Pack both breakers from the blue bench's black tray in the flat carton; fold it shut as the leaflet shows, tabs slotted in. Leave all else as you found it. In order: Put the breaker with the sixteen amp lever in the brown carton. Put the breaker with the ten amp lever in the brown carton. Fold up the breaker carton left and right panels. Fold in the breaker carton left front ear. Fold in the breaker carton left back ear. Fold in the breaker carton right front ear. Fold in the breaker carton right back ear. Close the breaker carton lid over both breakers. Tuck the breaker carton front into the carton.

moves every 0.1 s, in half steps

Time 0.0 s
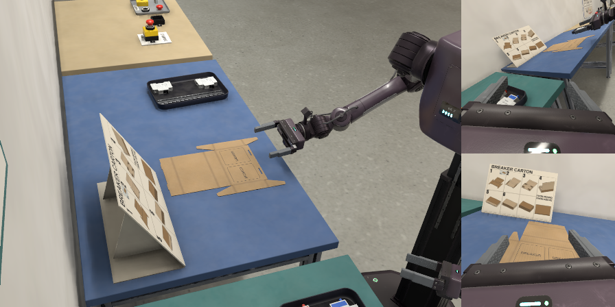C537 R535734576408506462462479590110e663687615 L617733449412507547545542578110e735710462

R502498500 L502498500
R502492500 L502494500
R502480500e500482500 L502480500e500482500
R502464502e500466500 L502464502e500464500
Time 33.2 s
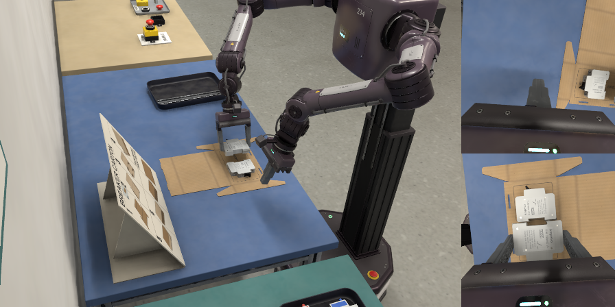C537 R514748587512592464405500469086e524649676 L533736526467594496466492594000e608631493

L501496492496510506500
hold
hold
hold
hold
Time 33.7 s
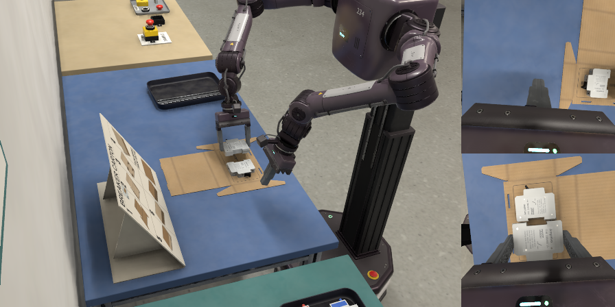C537 R513748587512592464405500469086e524649676 L533736526465594496469493595000e611631492

hold
R500496504 L502498504
R500496506
hold
L502498504
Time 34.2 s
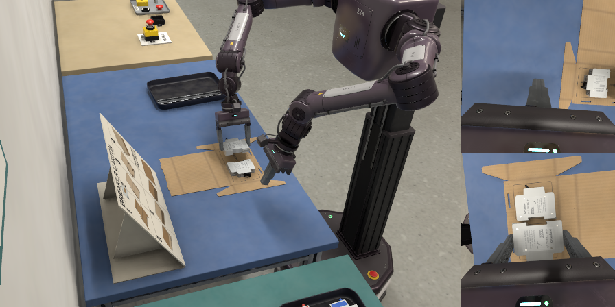C537 R513748588512592464405500469086e524649676 L533736526465594496469493595000e611631492

hold
hold
R502516500
R504534500
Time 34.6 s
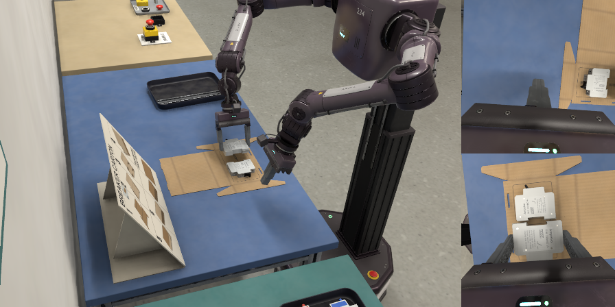C537 R513749588512592464405500469086e525650676 L533736526465594496469493595000e611631492

R504538502500500502500
R504532502
R504524502
R504518504500500500517
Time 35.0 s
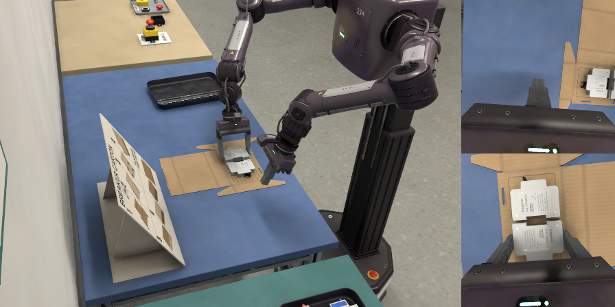C537 R514757587511593464405500469086e525654674 L533736526465594496469493595000e611631492

R500508502
hold
R502500502
hold
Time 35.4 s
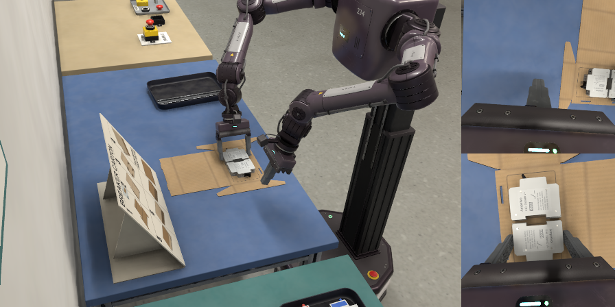C537 R514758587511592464405500469096e526655673 L533736526465594496469493595000e611631492

hold
hold
hold
R500482504 L497510512498500498500
R500464506500502500495 L490526523496500498500
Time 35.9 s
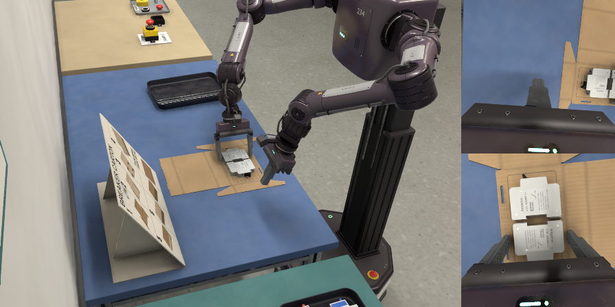C537 R514757587511593464405500469103e525654674 L533737527466594495469493595000e609632493

R497450512500510500500 L483542537494500498500
R495446520500520500472 L479552548492500497500
R490462529500534500500 L481546543492500499500
R489482537502546500460 L486532533
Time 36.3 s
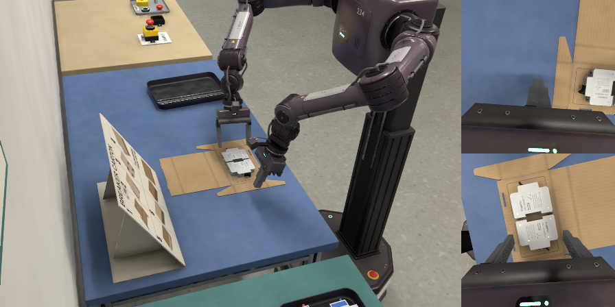C537 R512747591505593463401500485082e525650682 L528748535468594490468499595000e596638499

R489492539502552500473 L495514518498500500500
R489494535500554500467
R489496537500554500500
R489498541502552500473
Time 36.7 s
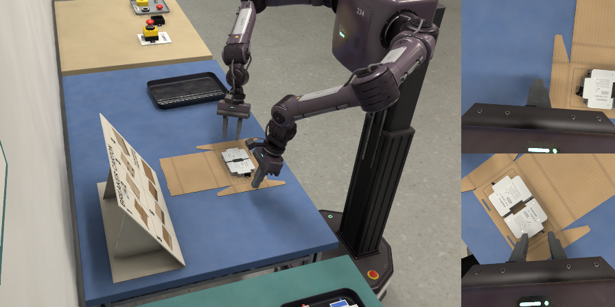C537 R509746599491593464403500525034e528651691 L527749538468594489468500595000e593639501

R487498541502552500500
R487498541502554500479
R489496541500554500500
R489496541500552500500
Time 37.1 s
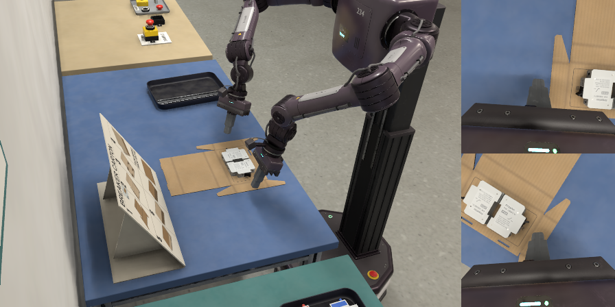C537 R506746608478593472421500562000e531653697 L527749537468594490469500595000e593639501

R487498543502552500500e502502506
R487498545502554500500e500500502
R487498543500552500500
R489502539500546498500
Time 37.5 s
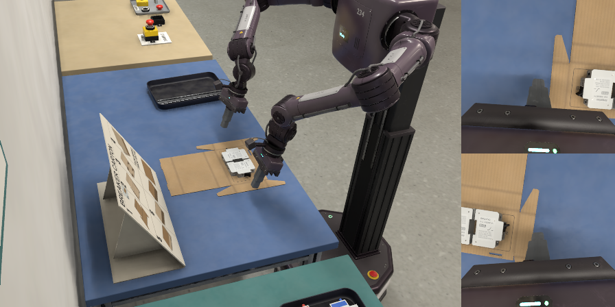C537 R503746617469593483452500588000e532653699 L527749537468594490468500595000e593639501

R494512527502534498500
R499522514502522500500
R502516506 L502500500
R502504502500504500500
